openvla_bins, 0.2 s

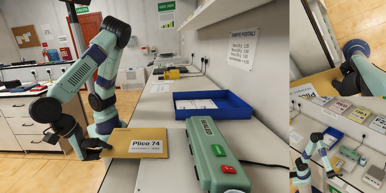R -130 189 480, 88 19 44, -29 94 17, 0, tips 17 38 123, 19 54 125, 5 53 126, -12 56 121, -27 53 109. Camera 372, -10 -93 -36

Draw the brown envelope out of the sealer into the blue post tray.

132 114 144 111 118 99 0 128 128 128 128 128 128 128 128 128 128 128 128 128 128 128
